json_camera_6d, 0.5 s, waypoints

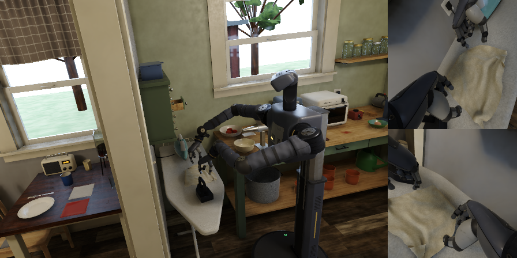R 17 228 1772, 22 97 13, -86 25 -45, 28, tips 15 17 124, 15 77 125, 7 44 74, -10 40 66, -21 39 59. L 74 283 1604, 6 97 25, 94 3 -35, 28, tips 15 -17 124, 15 -76 126, 6 -44 74, -10 -40 66, -22 -39 59. Camera 1794, -10 -93 -36
{"right": {"position": [0.017, 0.228, 1.772], "rotation": [0.470, 0.014, -0.882, -0.855, 0.253, -0.452], "gripper": 0.028, "thumb": [0.015, 0.017, 0.124], "index": [0.015, 0.077, 0.125], "middle": [0.007, 0.044, 0.074], "ring": [-0.010, 0.040, 0.066], "little": [-0.021, 0.039, 0.059]}, "left": {"position": [0.074, 0.283, 1.604], "rotation": [0.342, -0.259, 0.903, 0.938, 0.030, -0.346], "gripper": 0.028, "thumb": [0.015, -0.017, 0.124], "index": [0.015, -0.076, 0.126], "middle": [0.006, -0.044, 0.074], "ring": [-0.010, -0.040, 0.066], "little": [-0.022, -0.039, 0.059]}}

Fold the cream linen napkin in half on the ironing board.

{"right": {"position": [0.020, 0.250, 1.781], "rotation": [0.306, -0.029, -0.952, -0.925, 0.226, -0.304], "gripper": 0.029, "thumb": [0.015, 0.016, 0.124], "index": [0.014, 0.076, 0.125], "middle": [0.007, 0.044, 0.074], "ring": [-0.010, 0.040, 0.066], "little": [-0.021, 0.039, 0.060]}, "left": {"position": [0.051, 0.318, 1.601], "rotation": [0.052, -0.249, 0.967, 0.993, -0.089, -0.076], "gripper": 0.027, "thumb": [0.016, -0.017, 0.124], "index": [0.015, -0.077, 0.125], "middle": [0.006, -0.044, 0.074], "ring": [-0.010, -0.040, 0.066], "little": [-0.022, -0.039, 0.059]}}
